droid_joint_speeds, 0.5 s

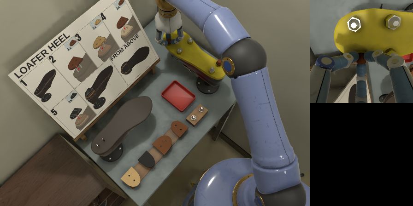R joints 30 51 18 55 -15 76 -155, 618 -228 156, -1 -1 -100, -77 64 0, 12, tips 0 -14 146, 12 7 146, -13 7 146. Torso joints 514. Base. Camera 206 227 1008, 30 -26 -92, -74 -68 -5

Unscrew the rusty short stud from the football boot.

[-0.01, 0.01, -0.01, 0.00, 0.01, -0.01, 0.07, 0.88, 0.000, -0.019, 0.007, 0.020, 0.016, 0.010, -0.022, 0.012, 0.010, 0.000, 0.000, 0.000, 0.000]
